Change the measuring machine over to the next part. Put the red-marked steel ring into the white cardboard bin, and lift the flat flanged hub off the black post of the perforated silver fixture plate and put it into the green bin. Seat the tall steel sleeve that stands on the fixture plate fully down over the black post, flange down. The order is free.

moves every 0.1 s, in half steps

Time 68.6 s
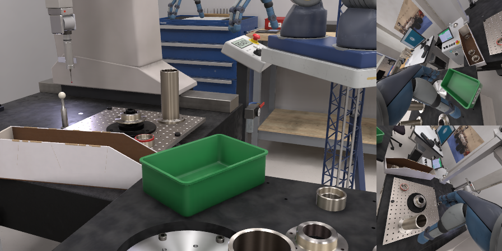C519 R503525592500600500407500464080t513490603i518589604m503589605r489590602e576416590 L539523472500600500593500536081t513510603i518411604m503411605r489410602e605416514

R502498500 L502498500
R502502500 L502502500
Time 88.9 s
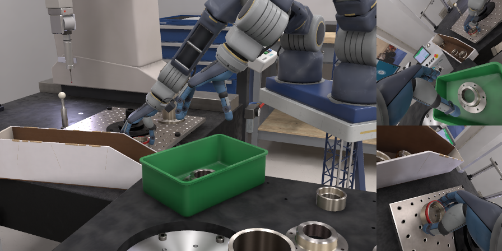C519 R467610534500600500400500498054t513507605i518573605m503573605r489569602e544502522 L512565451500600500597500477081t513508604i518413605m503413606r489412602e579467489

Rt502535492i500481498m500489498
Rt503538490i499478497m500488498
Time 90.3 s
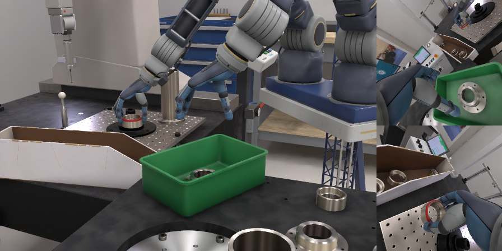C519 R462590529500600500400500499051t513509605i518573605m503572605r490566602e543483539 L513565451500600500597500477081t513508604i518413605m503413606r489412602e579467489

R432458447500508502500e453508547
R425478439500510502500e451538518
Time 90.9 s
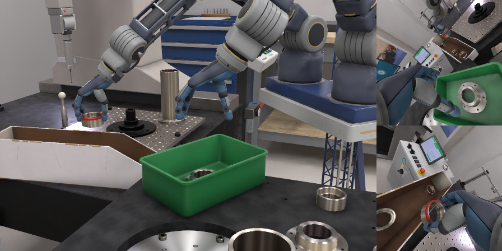C519 R438584509501600500400501509051t513509605i518573605m503572605r489565602e527498545 L512565451500600500597500477081t513508604i518413605m503413606r489412602e579467489

R437494448500506502500
R456502464500504502500
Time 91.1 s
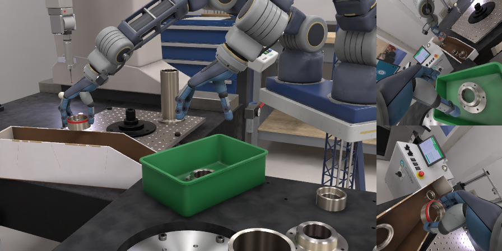C519 R433584505501600500401501511051t513509605i518573605m503572605r489565602e522509543 L512565451500600500597500477081t513508604i518413605m503413606r489412602e579467489

R477514483
R490512492
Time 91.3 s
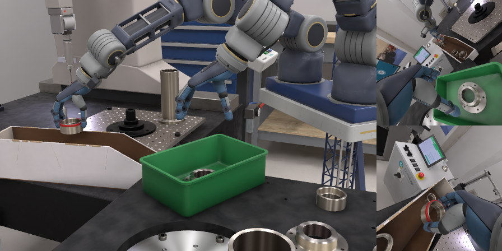C519 R428586502501600500401501513051t513509605i518573605m503572605r489565602e520516542 L512565451500600500597500477081t513508604i518413605m503413606r489412602e579467489

hold
Rt501538488r501497500
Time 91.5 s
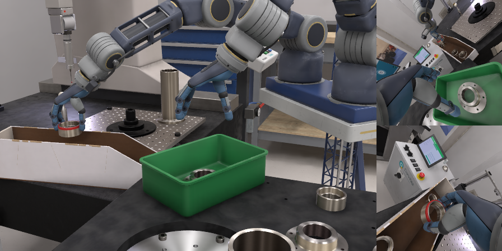C519 R427587501500600500401500513051t513509605i518573605m503572605r489565602e520517542 L512565451500600500597500477081t513508604i518413605m503413606r489412602e579467489

hold
R502496500
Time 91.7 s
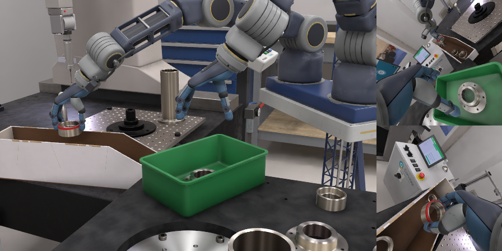C519 R427587501500600500401500513051t513509605i518573605m503572605r489565602e520517542 L513565451500600500597500477081t513508604i518413605m503413606r489412602e579467489

hold
R502502500
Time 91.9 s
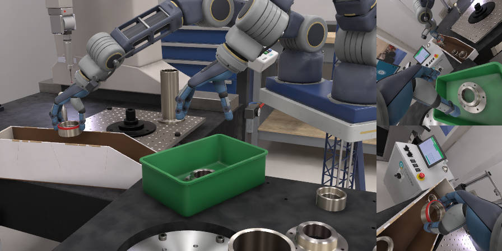C519 R427587501500600500401500512051t513509605i518573605m503572605r489566602e520517542 L512565451500600500597500477081t513508604i518413605m503413606r489412602e579467489

R502516498
R503538497
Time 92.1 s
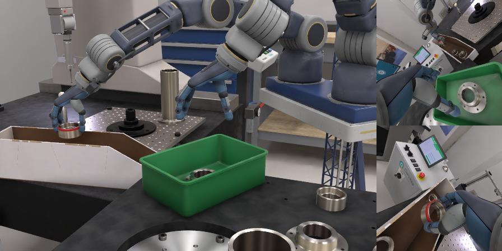C519 R427589501500600500401500512051t513509605i518573605m503572605r489566602e520518542 L512565451500600500597500477081t513508604i518413605m503413606r489412602e579467489

R503564497
R502582498
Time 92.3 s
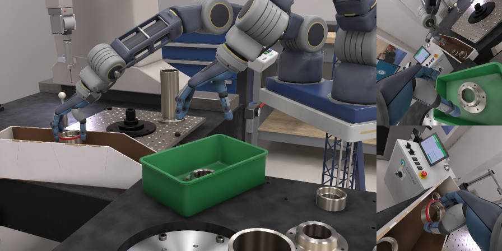C519 R428596500500600500401500512051t513509605i518573605m503572605r490566602e519523541 L512565451500600500597500477081t513508604i518413605m503413606r489412602e579467489

R502586500
R502578502
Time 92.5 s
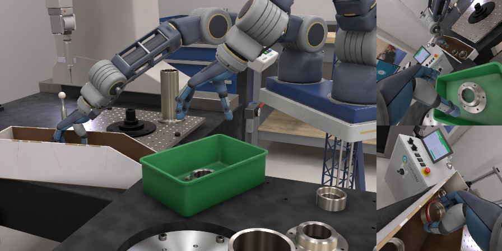C519 R428603500500600500401500513051t513509605i518573605m503572605r490566602e518531540 L512565451500600500597500477081t513508604i518413605m503413606r489412602e579467489

R502560502
R500540502
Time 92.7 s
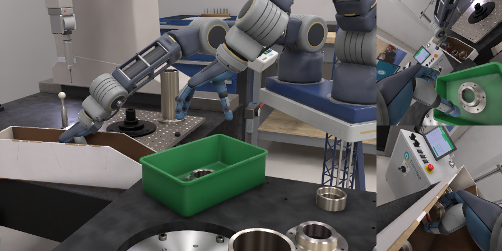C519 R428613500500600500401500513051t513509605i518573605m503572605r490566602e518537540 L512565451500600500597500477081t513508604i518413605m503413606r489412602e579467489

R502526500
R502516502
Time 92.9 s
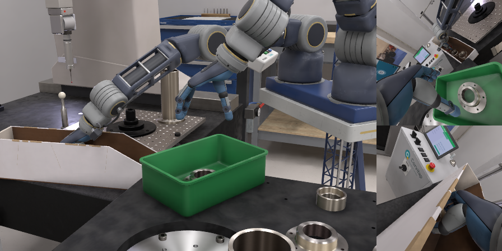C519 R427616500500600500401500513051t513509605i518573605m503572605r490566602e518540540 L512565451500600500597500477081t513508604i518413605m503413606r489412602e579467489

R502504500
hold
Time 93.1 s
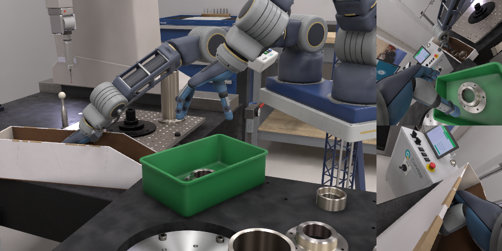C519 R427617500500600500401500513051t512509604i518572605m503572605r489566602e518541540 L512565451500600500597500477081t513508604i518413605m503413606r489412602e579467489

hold
Rt502526495i499484499m501490499r500498500
Rt500506500i500496500m500498500r500499500
R503500503t500499500i500502500m500501500r500502500
R503498503t500497500i500503500m500503500r500504500
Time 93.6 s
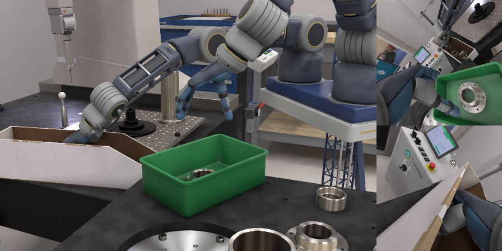C519 R427617500500600500401500513053t512507605i518573605m503573605r489566602e518541540 L512565451500600500597500477081t513508604i518413605m503413606r489412602e579467489

R502496500t500493499i500506500m500506500r500509500
R502490500t500479497i500514499m500516499r500520500
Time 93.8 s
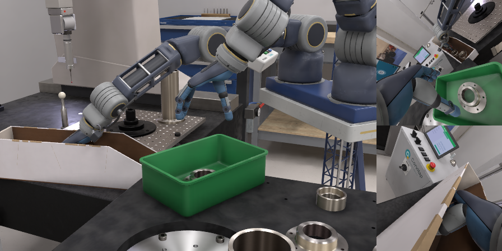C519 R427617500500600500401500512059t512505604i518577606m503576605r489570602e518541540 L512565451500600500597500477081t513508604i518413605m503413606r489412602e579467489

R502476500t501483498i500511499m500515500r500520500
R502458502t501490499i500508499m500509500
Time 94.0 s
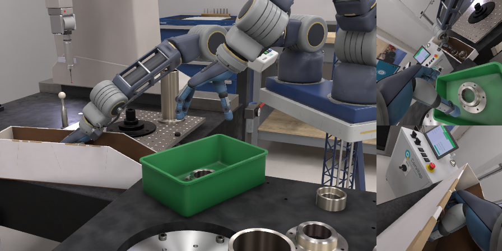C519 R427615500500600500401500512080t512490603i518587605m503588605r489585603e518539540 L512565451500600500597500477081t513508604i518413605m503413606r489412602e579467489

R502432502
R503410503
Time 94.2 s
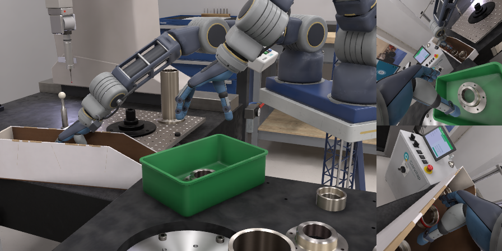C519 R427608500500600500401500512080t513488603i518589604m503590605r489590602e518533541 L512565451500600500597500477081t513508604i518413605m503413606r489412602e579467489

R510400512
R517402526498500502500t500501501e516392514
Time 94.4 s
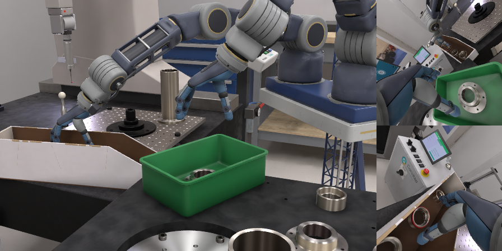C519 R428598501500600500401500512080t513488603i518588605m503590605r489590602e519523542 L512565451500600500597500477081t513508604i518413605m503413606r489412602e579467489

R524416540487502503500
R530434549476506507500
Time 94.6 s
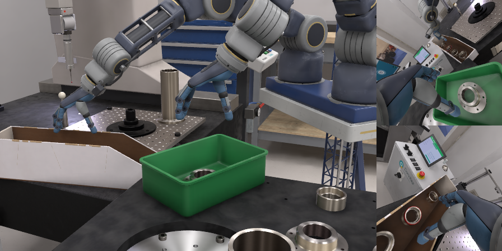C519 R430588505498600496401499513080t513489603i518588605m503590605r489590602e521509545 L512565451500600500597500477081t513508604i518413605m503413606r489412602e579467489

R538452563471506510500
R544464573469506510500
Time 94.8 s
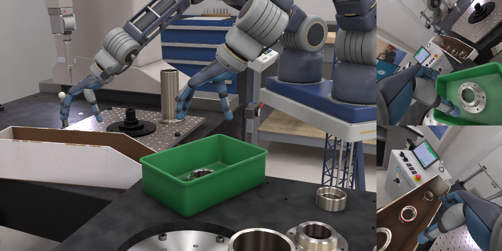C519 R433584509495599487401497515080t513490603i518588605m503590605r489590602e526497548 L513565451500600500597500477081t513508604i518413605m503413606r489412602e579467489

R549474578467508509500
R552478583465508509500
